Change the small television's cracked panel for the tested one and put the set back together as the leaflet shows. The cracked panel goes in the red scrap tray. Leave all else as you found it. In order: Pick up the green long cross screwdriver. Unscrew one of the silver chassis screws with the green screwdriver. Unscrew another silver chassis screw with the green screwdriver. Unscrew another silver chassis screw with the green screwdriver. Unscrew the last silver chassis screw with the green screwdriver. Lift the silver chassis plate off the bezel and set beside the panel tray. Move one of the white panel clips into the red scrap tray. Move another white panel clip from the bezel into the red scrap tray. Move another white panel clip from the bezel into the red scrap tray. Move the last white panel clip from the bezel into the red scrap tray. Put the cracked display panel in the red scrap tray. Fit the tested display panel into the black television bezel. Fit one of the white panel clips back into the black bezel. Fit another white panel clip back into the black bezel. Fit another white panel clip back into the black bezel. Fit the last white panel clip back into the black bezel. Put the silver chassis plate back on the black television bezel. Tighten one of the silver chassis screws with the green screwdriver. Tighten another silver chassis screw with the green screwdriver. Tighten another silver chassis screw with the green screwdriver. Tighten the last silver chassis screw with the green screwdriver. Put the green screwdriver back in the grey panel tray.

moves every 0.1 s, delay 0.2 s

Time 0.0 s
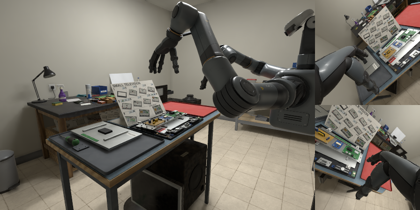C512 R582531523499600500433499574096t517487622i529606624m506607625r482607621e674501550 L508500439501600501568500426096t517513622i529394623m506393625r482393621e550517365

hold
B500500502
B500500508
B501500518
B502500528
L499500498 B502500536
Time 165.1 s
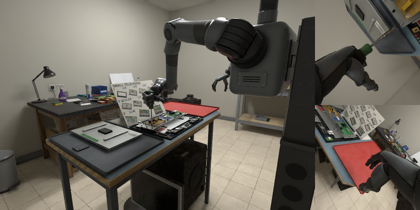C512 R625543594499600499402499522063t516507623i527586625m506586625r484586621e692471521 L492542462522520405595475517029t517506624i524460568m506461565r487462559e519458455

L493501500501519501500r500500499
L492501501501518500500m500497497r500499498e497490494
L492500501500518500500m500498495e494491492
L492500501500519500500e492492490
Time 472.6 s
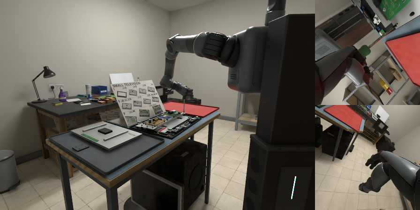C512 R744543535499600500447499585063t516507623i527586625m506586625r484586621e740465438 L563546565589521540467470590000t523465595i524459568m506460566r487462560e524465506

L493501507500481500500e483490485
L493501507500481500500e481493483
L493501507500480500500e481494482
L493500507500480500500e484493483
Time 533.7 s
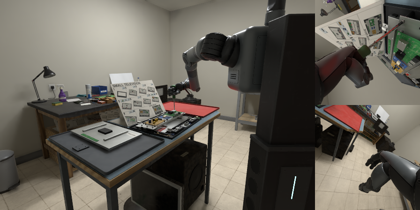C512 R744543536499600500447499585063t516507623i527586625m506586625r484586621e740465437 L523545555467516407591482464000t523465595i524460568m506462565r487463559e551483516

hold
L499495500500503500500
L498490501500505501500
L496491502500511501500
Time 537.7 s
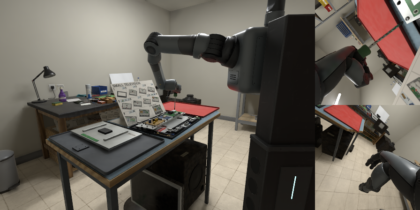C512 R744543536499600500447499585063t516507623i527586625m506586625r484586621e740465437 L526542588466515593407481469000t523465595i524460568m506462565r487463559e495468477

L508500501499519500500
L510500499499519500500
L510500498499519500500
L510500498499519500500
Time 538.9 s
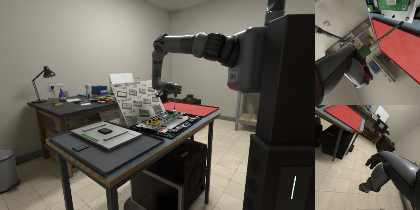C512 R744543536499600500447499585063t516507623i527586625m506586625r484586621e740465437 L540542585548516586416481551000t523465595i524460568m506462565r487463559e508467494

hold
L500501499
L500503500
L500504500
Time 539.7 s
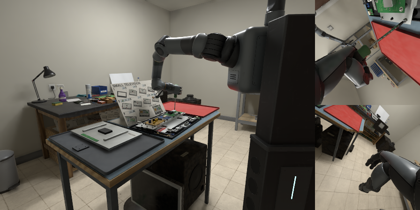C512 R744543536499600500447499585063t516507623i527586625m506586625r484586621e740465437 L541544585551516585417481553000t523465595i524460568m506462565r487463559e509469495

L500501500
hold
hold
hold
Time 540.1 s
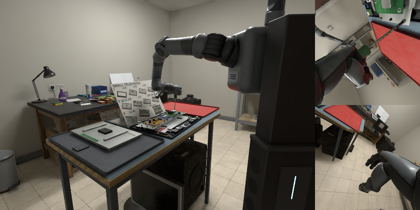C512 R744543536499600500447499585063t516507623i527586625m506586625r484586621e740465437 L541545585551516585417481553000t523465595i524460568m506462565r487463559e509470496

hold
L500501499
hold
hold
hold
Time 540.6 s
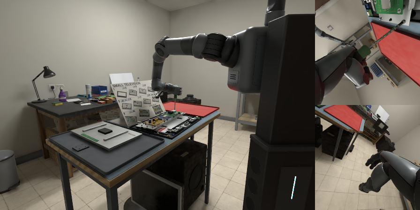C512 R744543536499600500447499585063t516507623i527586625m506586625r484586621e740465437 L541545585551516585417481553000t523465595i524460568m506462565r487463559e509470496

L496501502500492500500
L493500504500484500500
L491500504500481500500
L491501503500481499500
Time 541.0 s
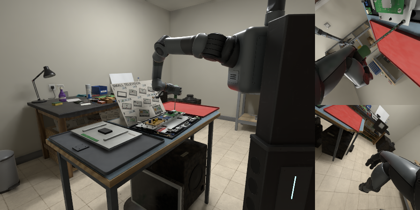C512 R744543536499600500447499585063t516507623i527586625m506586625r484586621e740465437 L540545586544516588413481546000t523465595i524460568m506462565r487463559e508469495

L491501503500480499500
L490502502500480500500
L490502501500481500500
L490502500500481500500
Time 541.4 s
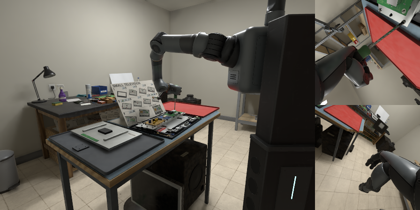C512 R744543535499600500447499585063t516507623i527586625m506586625r484586621e740465437 L535545588516516597404482519000t523465595i524460568m506462565r487463559e503466488

L489502500500481500500
L489502500500481500500
L490502498501480500500
L491502497501480500500
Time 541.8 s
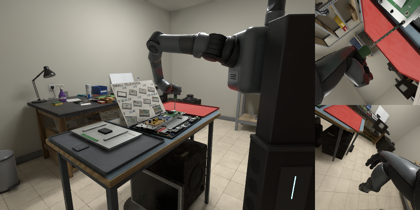C512 R744543535499600500447499585063t516507623i527586625m506586625r484586621e740465437 L530545588488516598402482491000t523465595i524460569m506462565r487463559e498467482

L491502497500481500500e495509493
L491501497500481500500e498506498
L491501496501481500500e500505501
L491501496501480500500
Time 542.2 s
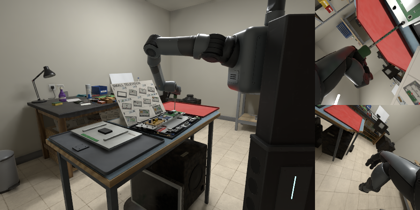C512 R744543535499600500447499585063t516507623i527586625m506586625r484586621e740465438 L525545587461516590409482463000t523465595i524460569m506462565r487463559e495471477

L491501495500480500500
L492501495500480501500
L492501494500480501500
L492501493500480500500
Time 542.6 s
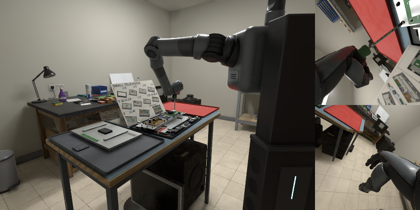C512 R744543536499600500447499585063t516507623i527586625m506586625r484586621e740465438 L520545585437516576423482439000t523465595i524460569m506462565r487463559e495473478

L493501493500480500500e509504514
L494501493500480501500
L494500492500480501500
L494500491500480501500
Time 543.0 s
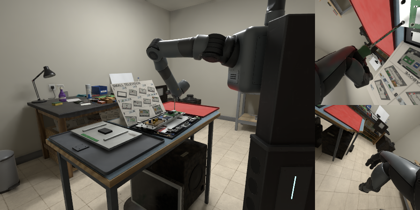C512 R744543535499600500447499585063t516507623i527586625m506586625r484586621e740465438 L516545582418516554444482419000t523465595i524460569m506462565r487463559e498475483

L494500491500480501500
L495501491499480501500
L497501491499480501500
L498501491500480501500e514507515
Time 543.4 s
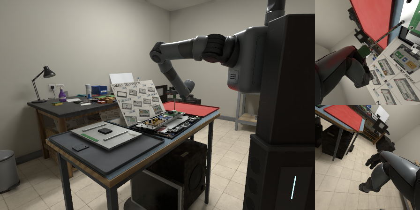C512 R744543536499600500447499585063t516507623i527586625m506586625r484586621e740465437 L513545577405516528469482406000t523465595i524460569m506462565r487463559e502478488

L498501491500481501500e514506514
L498501491499481501500
L499501490499481501500
L500501490499481501500
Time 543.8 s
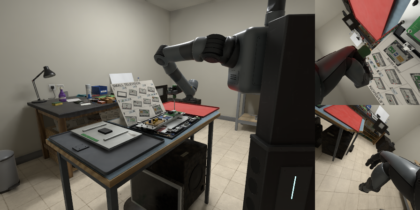C512 R744543536499600500447499585063t516507623i527586625m506586625r484586621e740465437 L512545572401516499498482402000t523465595i524460569m506462565r487463559e507481495

L501501490499481501500
L502501491499481501500
L502501491499481501500
L503501491499481500500
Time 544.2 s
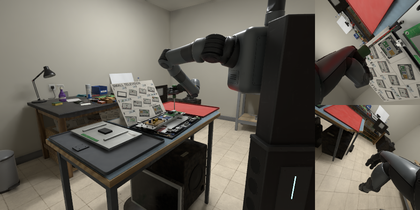C512 R744543536499600500447499585063t516507623i527586625m506586625r484586621e740465437 L513545566406516471526482405000t523465595i524460569m506462565r487463559e513486499

L503502492499481500500e520500513
L503502492499481501500e526484518
L504502492499481501500e530479520
L505503492499481501500e530485517
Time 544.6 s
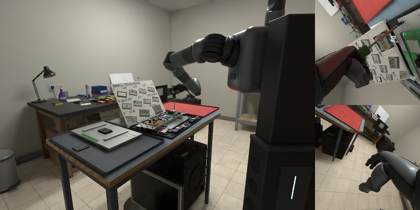C512 R744543535499600500447499585063t516507623i527586625m506586625r484586621e740465438 L515545562419517445553482417000t523465595i524460569m506462565r487463559e520489504

L505503493499482500500e529490514
L505504493498482500500e531494513
L504504494498481501500e532499510
L505504495498481500500e532505509
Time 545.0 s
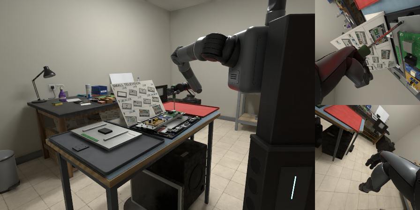C512 R744543535499600500447499585063t516507623i527586625m506586625r484586621e740465438 L518545557438517424574482435000t523465595i524460569m506462565r487463559e532482511

L506503496498481500500e535508508
L507503497498483501500e536512506
L505502499498490501500e525512503
Re500500500
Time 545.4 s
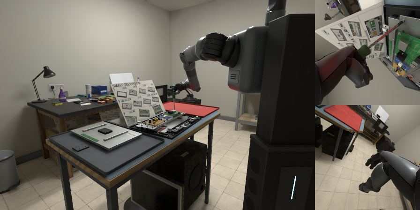C512 R744543535499600500447499585063t516507623i527586625m506586625r484586621e740465438 L522545554463518409590481460000t523465595i524460568m506462565r487463559e545481515

hold
L499503500
L499502501
L498497502499502500500
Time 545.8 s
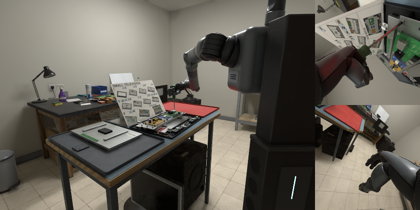C512 R744543535499600500447499585063t516507623i527586625m506586625r484586621e740465437 L523545554468517407592482465000t523465595i524460568m506462565r487463559e551483516

L496492502499505500500
L494491503499511501500
L493494503499517501500
L494497504500519500500e494474498
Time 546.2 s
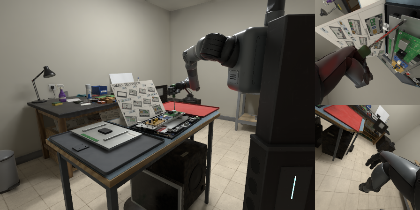C512 R744543536499600500447499585063t516507623i527586625m506586625r484586621e740465437 L522543555463516408590481461000t523465595i524460568m506462565r487463559e550480516

L494498505500519500500
L494499506500519500500
L495499507501519499500e484484495
L495499507501519499500e480489495
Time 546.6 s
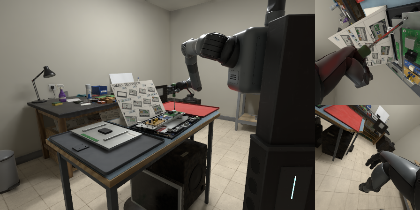C512 R744543536499600500447499585063t516507623i527586625m506586625r484586621e740466437 L518542557439515422575482437000t523465595i524460568m506462565r487463559e547470515

L495500507500519500500e479493494
L495500508500519500500e476497492
L496500507500518500500e477497492
L497500508500518500500e477497491
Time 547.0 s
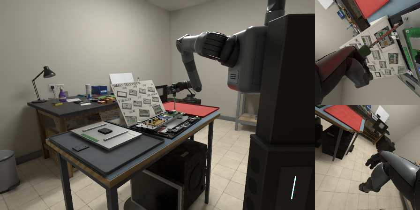C512 R744543536499600500447499585063t516507623i527586625m506586625r484586621e740465438 L515542562419516443554481418000t523465595i524460569m506462565r487463559e539465513

L497501509500519500500e476500490
L497502508500519500500e473504487
L498500508500519499500e472505486
L498499508500519500500e473505485
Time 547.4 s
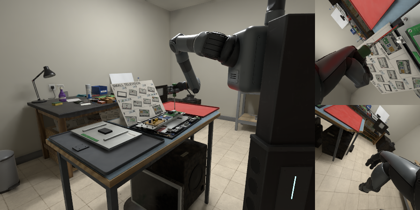C512 R744543536499600500447499585063t516507623i527586625m506586625r484586621e740464438 L513542566406516468529481406000t523465595i524460569m506462565r487463559e529464509

L499500509500519500500e474506484
L499500509500519500500e475508483
L500499508500519500500e475507481
L501499508500519500500e475508480
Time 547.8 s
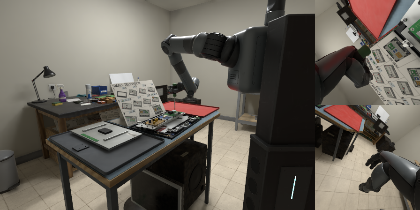C512 R744543536499600500447499585063t516507623i527586625m506586625r484586621e740465438 L513542571401516496501481402000t523465595i524460569m506462565r487463559e518467502

L501500508500519500500e479505481
L501501507500519500500e481504481
L501501507500519500500e482503480
L502500508500519500500
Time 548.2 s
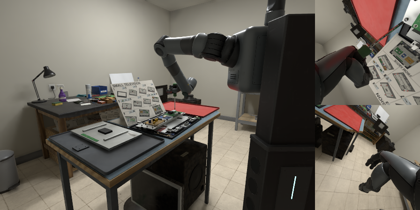C512 R744543535499600500447499585063t516507623i527586625m506586625r484586621e740465438 L514542576404516524473481406000t523465595i524460569m506462565r487463559e508469494

L503502508500519500500
L504501508500519499500e486502482
L504501507500519499500
L504500506500519500500
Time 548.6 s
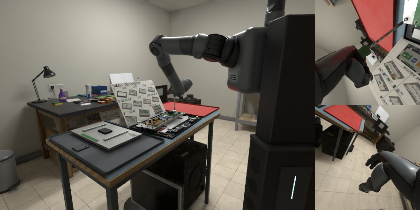C512 R744543536499600500447499585063t516507623i527586625m506586625r484586621e740466437 L516542581415516550447481417000t523465595i524460569m506462565r487463559e501469487

L505501506500519500500
L507501506500519500500
L507500505500519500500
L507500504499519499500
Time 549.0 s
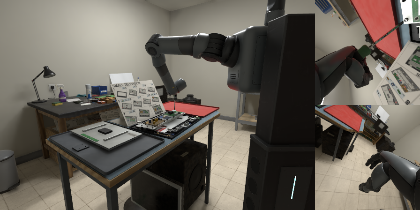C512 R744543536499600500447499585063t516507623i527586625m506586625r484586621e740465438 L520542584433515572426482435000t523465595i524460569m506462565r487463559e497470481

L506501504499519499500
L506501503500519500500e500496498
L506501503499519500500
L507500504499519500500
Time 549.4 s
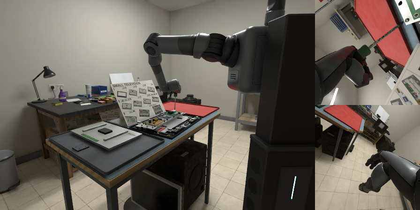C512 R744543536499600500447499585063t516507623i527586625m506586625r484586621e740465438 L524542587456515589411482459000t523465595i524460569m506462565r487463559e495469477

L507499504499519500500
L508500502499519499500
L508499502499519499500
L508500500499519500500
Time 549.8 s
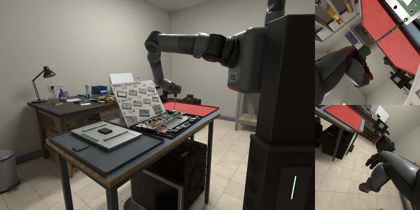C512 R744543536499600500447499585063t516507623i527586625m506586625r484586621e740466437 L529542588483515597403481486000t523465595i524460569m506462565r487463559e496467478

L508500499499519501500
L509500498499519500500
L509499498500519500500
L508500497500518500500
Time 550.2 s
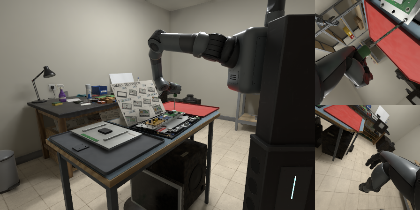C512 R744543536499600500447499585063t516507623i527586625m506586625r484586621e740466437 L533542588512516598403481515000t523465595i524460569m506462565r487463559e500464484

L509501496500518500500
L509501495500519500500
L508500496500518500500
L505499498500511500500
